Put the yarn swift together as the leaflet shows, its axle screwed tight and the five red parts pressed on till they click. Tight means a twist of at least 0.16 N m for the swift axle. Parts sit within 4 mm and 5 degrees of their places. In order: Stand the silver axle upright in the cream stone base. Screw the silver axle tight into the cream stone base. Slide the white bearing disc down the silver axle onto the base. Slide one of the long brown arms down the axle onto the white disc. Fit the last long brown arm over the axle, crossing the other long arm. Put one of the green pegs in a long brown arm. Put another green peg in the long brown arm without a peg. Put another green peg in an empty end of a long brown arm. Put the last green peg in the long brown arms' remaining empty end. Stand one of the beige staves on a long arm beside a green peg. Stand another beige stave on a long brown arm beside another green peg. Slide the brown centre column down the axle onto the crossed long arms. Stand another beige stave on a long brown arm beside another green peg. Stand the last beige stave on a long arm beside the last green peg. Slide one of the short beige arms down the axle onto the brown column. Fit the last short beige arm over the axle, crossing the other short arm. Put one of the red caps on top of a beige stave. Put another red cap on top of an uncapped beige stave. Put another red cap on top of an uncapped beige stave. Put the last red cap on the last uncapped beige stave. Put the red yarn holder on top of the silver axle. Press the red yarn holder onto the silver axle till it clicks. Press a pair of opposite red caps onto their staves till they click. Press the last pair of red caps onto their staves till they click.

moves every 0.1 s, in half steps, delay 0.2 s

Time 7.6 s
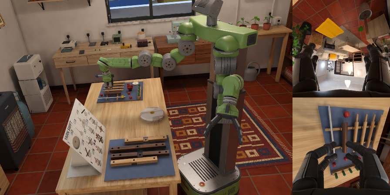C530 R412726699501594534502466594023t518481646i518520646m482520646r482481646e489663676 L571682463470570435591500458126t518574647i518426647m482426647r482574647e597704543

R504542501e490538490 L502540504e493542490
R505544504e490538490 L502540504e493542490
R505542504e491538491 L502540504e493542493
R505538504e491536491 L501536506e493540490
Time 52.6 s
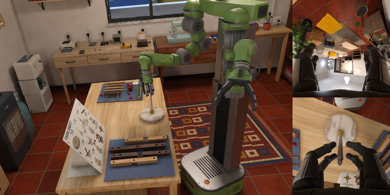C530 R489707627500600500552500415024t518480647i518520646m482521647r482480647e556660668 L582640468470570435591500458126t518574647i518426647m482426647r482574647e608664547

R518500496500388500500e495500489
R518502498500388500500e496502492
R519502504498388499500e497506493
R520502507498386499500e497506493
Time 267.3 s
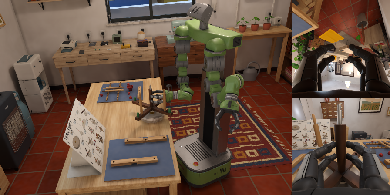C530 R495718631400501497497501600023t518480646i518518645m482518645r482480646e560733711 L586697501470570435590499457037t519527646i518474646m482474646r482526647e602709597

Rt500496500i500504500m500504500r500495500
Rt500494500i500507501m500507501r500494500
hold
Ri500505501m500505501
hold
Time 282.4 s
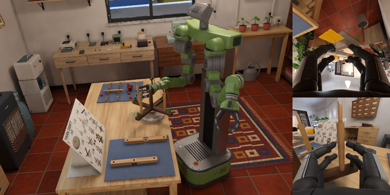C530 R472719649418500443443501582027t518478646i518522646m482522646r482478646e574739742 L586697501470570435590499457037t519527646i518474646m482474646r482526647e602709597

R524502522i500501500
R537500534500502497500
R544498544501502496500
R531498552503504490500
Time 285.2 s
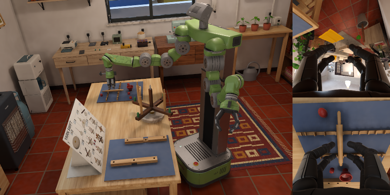C530 R411741728500600500502500600030t518477646i518523646m482523646r482477646e487687730 L586697501470570435590499457037t519527646i518474646m482474646r482526647e602709597

hold
hold
R503512500
R505522496
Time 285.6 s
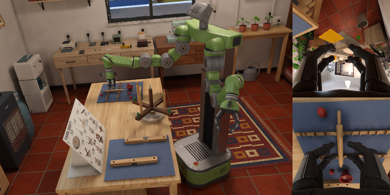C530 R411741728501600500502500600030t518477646i518523646m482523646r482477646e487687730 L586697501470570435590499457037t519527646i518474646m482474646r482526647e602709597

R507528497
R504528501
R502528501
R499524502
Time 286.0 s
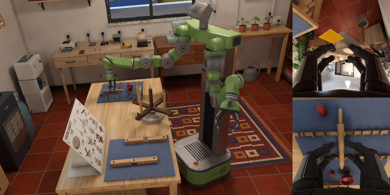C530 R412746727501600500502500600030t518477646i518523646m482523646r482477646e488690729 L586697501470570435590499457037t519527646i518474646m482474646r482526647e602709597

R499514502
hold
R500502503
hold
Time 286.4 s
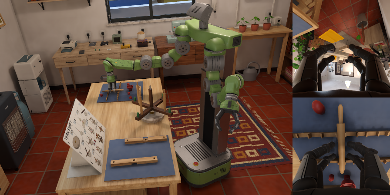C530 R411749727500600500502500600030t518477646i518523646m482523646r482477646e488691729 L586697501470570435590499457037t519527646i518474646m482474646r482526647e602709597

hold
hold
R502502501
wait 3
Rt500504500i500495500m500495500r500505500
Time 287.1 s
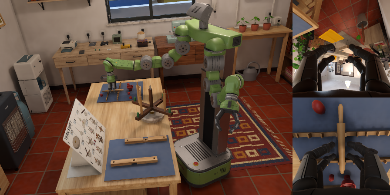C530 R412749727500600500502500600030t518477646i518523646m482523646r482477646e488692729 L586697501470570435590499457037t519527646i518474646m482474646r482526647e602709597

Rt500510500i500489500m500489500r500511500
Rt500511500i500489500m500489500r500511500
Rt500501500i500496499m500497499r500504499
Rt500505497i500490495m500490495r500510495
Rt500511494i500481491m500481491r500518491
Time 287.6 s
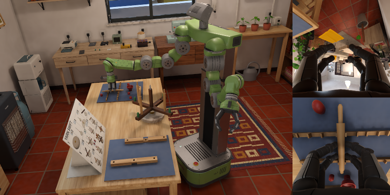C530 R412749727500600500502500600016t518484646i518516647m482516647r482485647e488692729 L586697501470570435590499457037t519527646i518474646m482474646r482526647e602709597

Rt500514494i500479490m500479490r500521490
hold
Rm500480491
hold
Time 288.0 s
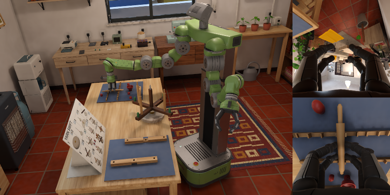C530 R412749727501600500502500600012t518486645i518514645m482514645r482486646e488692729 L586697501470570435590499457037t519527646i518474646m482474646r482526647e602709597

hold
R502490501
R502476501
R500466500
R502466501
R500478503
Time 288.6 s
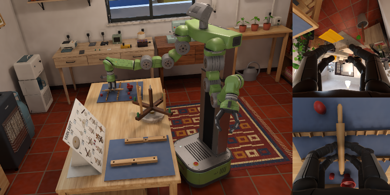C530 R412746727500600500502500600012t518486645i518514645m482514645r482486645e488690729 L586697501470570435590499457037t519527646i518474646m482474646r482526647e602709597

R500494503
hold
hold
R500498503 L502498504
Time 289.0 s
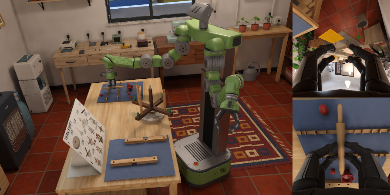C530 R412742727500600500502500600012t518486645i518514645m482514645r482486645e488688729 L586697501470570435590499457037t519527646i518474646m482474646r482526647e602709597

R500492503e499498487 L502490504e500486493
R500482503e501476488 L502480504e500474493
R500470503e501458488 L501470506e501466491
R500460503e499452487 L501460506e501458488
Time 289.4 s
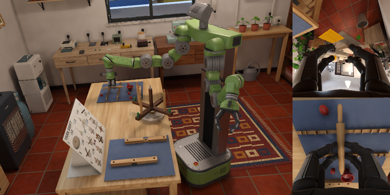C530 R412740727500600500502500600012t518486645i518514645m482514645r482486645e488687729 L586696500470570435590499457037t519527646i518474646m482474646r482526647e602707597

R500454503e501448488 L502452504e501448488
R500444503e501440488 L502442504e501442486
R500438503e501438488 L501436506e501440481
R500444503e499444487 L501442506e500446483
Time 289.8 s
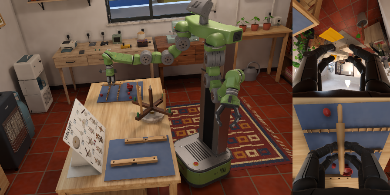C530 R412729727500600500502500600012t518486645i518514645m482514645r482486645e488676729 L586685501470570435590499457037t519527646i518474646m482474646r482526647e602697598

R500454503e499448487 L501452506e501450486
R500458503e501450486 L502456504e501454488
R499452502e501448486 L500452503e501450486
R500452503e501450486 L502452504e501450486
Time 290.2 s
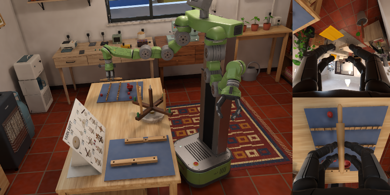C530 R412719727500600500502500600012t518486645i518514645m482514645r482486645e488665729 L586675501470570435590499457037t519527646i518474646m482474646r482526647e602686597

R500454503e501450486 L501452506e501452486
R500458503e502452487 L501456506e501454486
R500458503e501452486 L501456506e501454486
R500458503e501454486 L501458506e501456486
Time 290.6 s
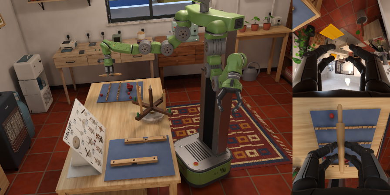C530 R412709727500600500502500600012t518486645i518514645m482514645r482486645e488655729 L586665501470570435590499457037t519527646i518474646m482474646r482526647e602676597

R500460503e501456486 L501458506e501456486
R500460503e501456486 L502458504e501456486
R500460503e501454486 L502458504e501456486
R500458503e501452486 L502458504e502456484
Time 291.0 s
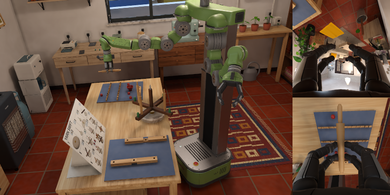C530 R412699727500600500502500600012t518486645i518514645m482514645r482486645e488646729 L586655501470570435590499457037t519527646i518474646m482474646r482526647e602667597

R500460503e501454486 L501460506e501456486
R500464503e501458486 L501462506e501458486
R500472503e501464486 L501470506e501464488
R500482503e501474486 L501480506e501474488
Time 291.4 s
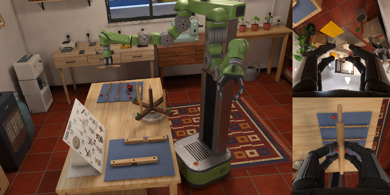C530 R412691727500600500502500600012t518486645i518514645m482514645r482486645e488638729 L586647500470570435590499457037t519527646i518474646m482474646r482526647e602658598

Re502484487
hold
hold
hold
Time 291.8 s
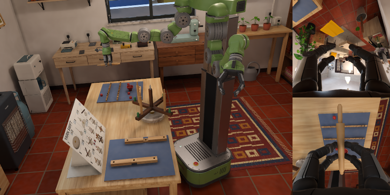C530 R412688727500600500502500600012t518486645i518514645m482514645r482486645e488634729 L586644501470570435590499457037t519527646i518474646m482474646r482526647e602655598

R516504494511504508500
R532508486526510516500
R547510482539514525500
R551504487544518534500
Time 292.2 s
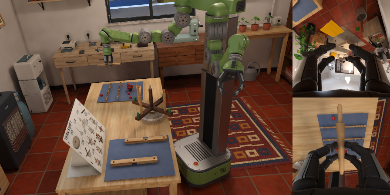C530 R415689726495600508505492600012t518486645i518514645m482514645r482486645e494640726 L586644501470570435590499457037t519527646i518474646m482474646r482526647e602655598

R551506495547520541500
R545506503546518545500
R539510508545516550500
R537512510543512553500
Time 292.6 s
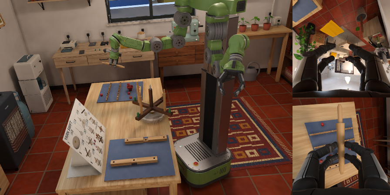C530 R424689724471587541524465591012t518486645i518514645m482514645r482486645e514657718 L586644500470570435590499457037t519527646i518474646m482474646r482526647e602655598

R537514510542506555500
R536516508538500557500
R533518506534490559500
R529522501531480557500
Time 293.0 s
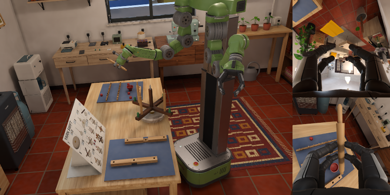C530 R431691726446555563544454577012t518486645i518514645m482514645r482486645e534672717 L586644501470570435590499457037t519527646i518474646m482474646r482526647e602655598

R524528490524466549500
R521532478515452538500t500514494i500481492m500481492
R515540459502442518500
R510544441490436500500
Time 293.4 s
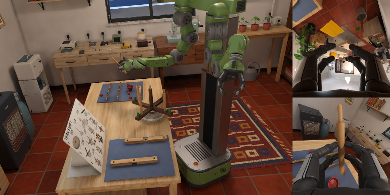C530 R435695723419522554542457580012t518486645i518514645m482514645r482486645e554682725 L586644501470570435590499457037t519527646i518474646m482474646r482526647e602655598

R506546423479438488500
R507544409472442480500
R514538394467450484500
R529534388462456495500
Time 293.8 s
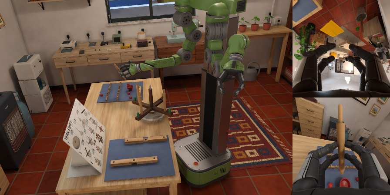C530 R436704706406532514503467595012t518486645i518514646m482514646r482486645e565681729 L586644501470570435590499457037t519527646i518474646m482474646r482526647e602655598

R549528395460464511500
R564520411460468525500
R560512437469474527500
R544506463479480522500
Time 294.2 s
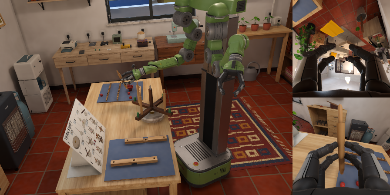C530 R444709684405525482479492598012t518486645i518514646m482514646r482486645e571683733 L586644500470570435590499457037t519527646i518474646m482474646r482526647e602655598

R531502478484484518500
R529504484486486517500
R528506488487488515500
R527504490488488516500
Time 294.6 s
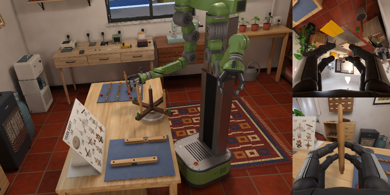C530 R453709676406508468468501595012t518486645i518514646m482514646r482486645e576690737 L586644501470570435590499457037t519527646i518474646m482474646r482526647e602655598

R526504494488486516500
R527502497489486515500
R527502497489484515500
R525500496491484516500
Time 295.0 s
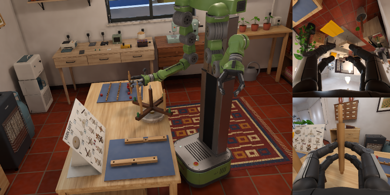C530 R459708673409495459459504591012t518486645i518514646m482514646r482486645e579691739 L586644501470570435590499457037t519527646i518474646m482474646r482526647e602655598

R525500496491482516500
R526498494491480516500
R537492490489472519500
R553492481488462523500
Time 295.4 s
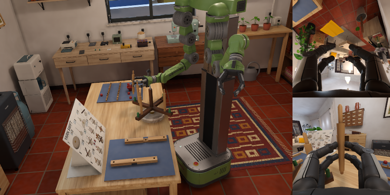C530 R464707670415484450449504586012t518486645i518514646m482514646r482486645e580691739 L586644501470570435590499457037t519527646i518474646m482474646r482526647e602655598

R565490478489452526500
R574488477491444526500
R578488477496436522500
R581490480506432516500
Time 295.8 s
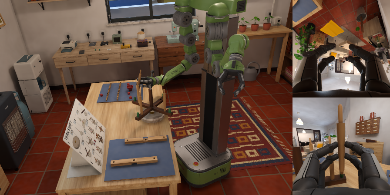C530 R478704663438467429425500566012t518486645i518514646m482514646r482486645e581691735 L586644501470570435590499457037t519527646i518474646m482474646r482526647e602655598

R583490481515432511500
R582490482521434505500
R579496486529436501500
R571504490536442494500
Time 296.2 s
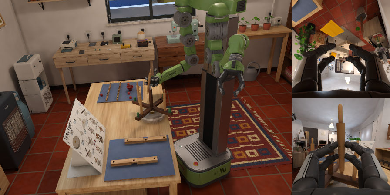C530 R499702657484474405402491519012t518486645i518514646m482514646r482486645e580692731 L586644500470570435590499457037t519527646i518474646m482474646r482526647e602655598

R559514493537452490500
R540524496532464486500
R523534499521478488500
R509538501509488494500
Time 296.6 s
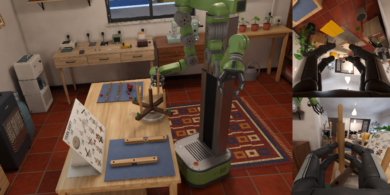C530 R510706655511495401401498489012t518486645i518514646m482514646r482486645e577692730 L586644501470570435590499457037t519527646i518474646m482474646r482526647e602655598

R502536504
R499522504i500480491m500480491r500519492
R499508504502500501500
hold
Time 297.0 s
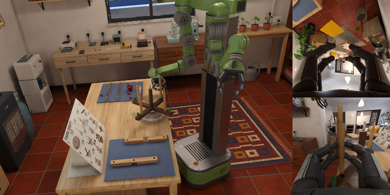C530 R511712654516499401401502484012t518486645i518514646m482514646r482486645e574693730 L586644501470570435590499457037t519527646i518474646m482474646r482526647e602655598

hold
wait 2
R500504507
hold
R500502507
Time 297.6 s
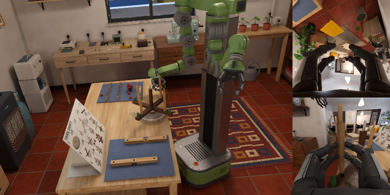C530 R511712654516500401401501484012t518486645i518514646m482514646r482486645e574693730 L586644501470570435590499457037t519527646i518474646m482474646r482526647e602655598

hold
hold
R500510507
R497518508499500502500
R497522508
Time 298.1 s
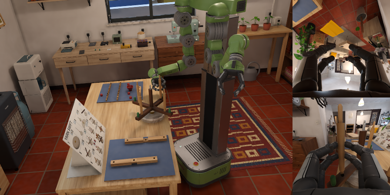C530 R511713655516499401401501484012t518486645i518514646m482514646r482486645e574693730 L586644501470570435590499457037t519527646i518474646m482474646r482526647e602655598

R500520507
R501514506
hold
hold
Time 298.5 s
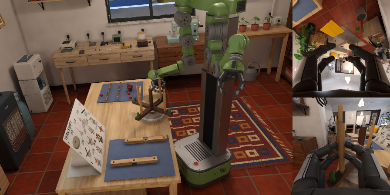C530 R510716655515499401401501485012t518486645i518514646m482514646r482486645e573693729 L586644501470570435590499457037t519527646i518474646m482474646r482526647e602655598

hold
R501510506
R500516507
R498518506
R498516506
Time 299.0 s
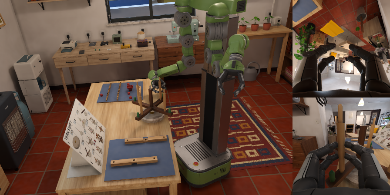C530 R510717655516499401401501484012t518486645i518514646m482514646r482486645e572693729 L586644501470570435590499457037t519527646i518474646m482474646r482526647e602655598

hold
hold
hold
Rt500507497i500489496m500490496r500510497
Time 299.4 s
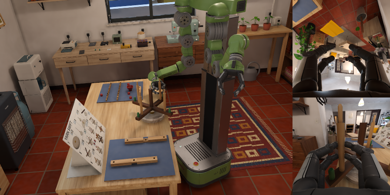C530 R510719655515499401401501485013t518486645i518515646m482515646r482486646e572693729 L586644501470570435590499457037t519527646i518474646m482474646r482526647e602655598

Rt500501500i500499500m500499500r500501500
Rt500499500i500501500m500501500r500499500
Rt500499500i500501500m500501500r500499500
Rt500498499i500502499m500502499r500498499
Rt500498500i500502500m500502500r500498500
Rt500495500i500506500m500505500r500494500
Rt500495501m500505501
Rt500496501
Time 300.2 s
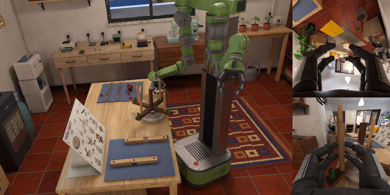C530 R510719655515499401401501485019t518483645i518518646m482518646r482483646e572693729 L586644501470570435590499457037t519527646i518474646m482474646r482526647e602655598

Rt500498501r500498501
R498504516
R495504538t500499500m500501500
R493502554499502502500
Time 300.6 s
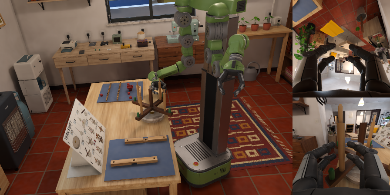C530 R510719655516499401401501484029t518478646i518522646m482522647r482478646e572693729 L586644501470570435590499457037t519527646i518474646m482474646r482526647e602655598

R492500559495504506500
R486496561490512517500
R474486567479522532500
R462476574470532545500
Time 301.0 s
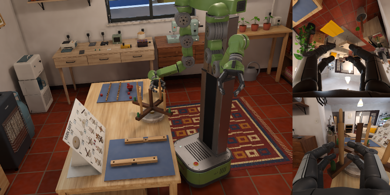C530 R508718666511497401401495489030t518477646i518523646m482523647r482477647e572693727 L586644501470570435590499457037t519527646i518474646m482474646r482526647e602655598

R450466573464538550500
R443460570461546548500
R435456567458552544500
R431452566456556537500
